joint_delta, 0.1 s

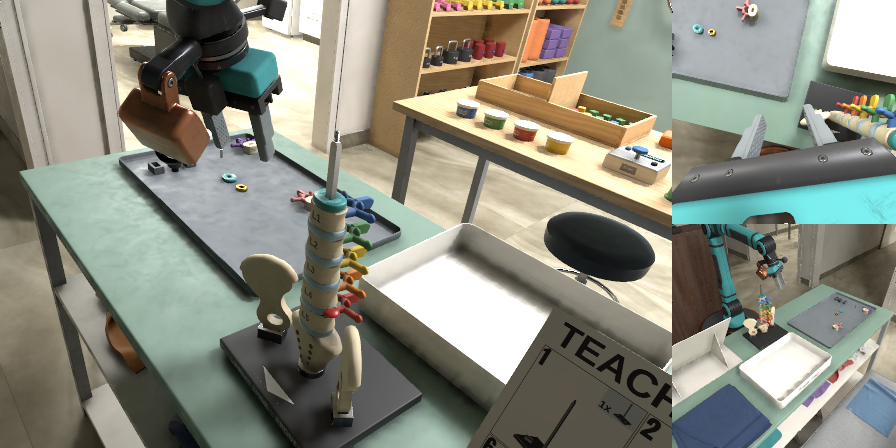R joints -2 -12 106 10 66 151, 608 53 1032, 33 17 -93, 47 -88 1, 53. Camera 337 -446 1268, 56 65 -52, 79 -60 10

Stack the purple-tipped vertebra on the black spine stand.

R435545488522478452500
